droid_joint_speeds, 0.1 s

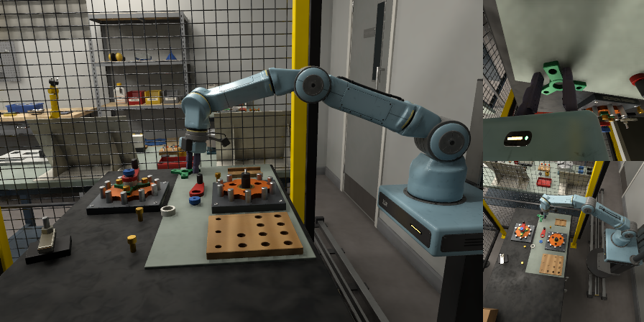R joints 7 62 0 44 -18 80 -63, 775 -71 14, 12 7 -99, -53 85 0, 32. Torso joints 587. Base. Camera 688 950 318, -5 -96 -27, -100 6 -3

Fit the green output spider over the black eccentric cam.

[-0.01, 0.01, -0.01, -0.01, 0.00, 0.00, 0.02, 0.98, 0.000, 0.000, 0.000, 0.00]
